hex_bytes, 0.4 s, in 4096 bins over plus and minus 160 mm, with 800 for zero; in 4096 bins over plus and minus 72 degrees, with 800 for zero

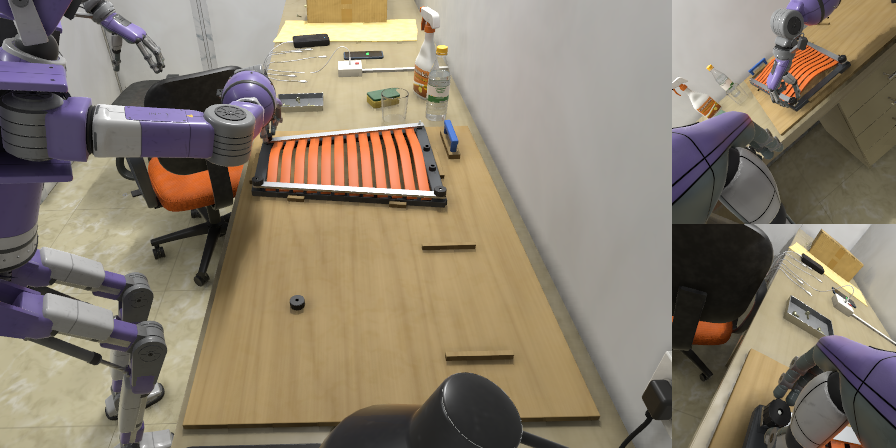R -206 653 1264, 0 100 1, 17 -1 99, 31, tips 15 24 124, 24 69 126, 6 70 125, -10 40 66. L -553 495 1363, 0 100 1, -99 0 14, 96, tips 15 12 123, 21 -106 124, 4 -106 125, -13 -107 122. Base. Camera 1479, -2 61 79, 100 3 0

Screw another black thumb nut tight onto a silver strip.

80B80081080D7FD800D4B8018608008007888017FF7A0800800800800800800800800800800000800800800800800800800800800800800800800800800
